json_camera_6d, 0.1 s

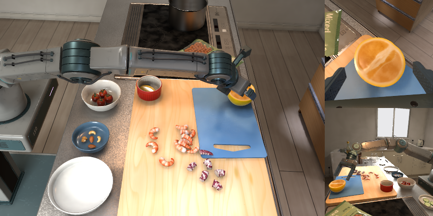R 245 -68 997, 45 18 88, 71 53 -47, 110. Camera 1637, 3 -68 -73
{"arm": {"position": [0.245, -0.068, 0.997], "rotation": [0.548, -0.829, -0.111, 0.708, 0.530, -0.467], "gripper": 0.110}}

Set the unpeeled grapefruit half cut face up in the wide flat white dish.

{"arm": {"position": [0.246, -0.067, 0.999], "rotation": [0.549, -0.828, -0.112, 0.706, 0.531, -0.468], "gripper": 0.110}}
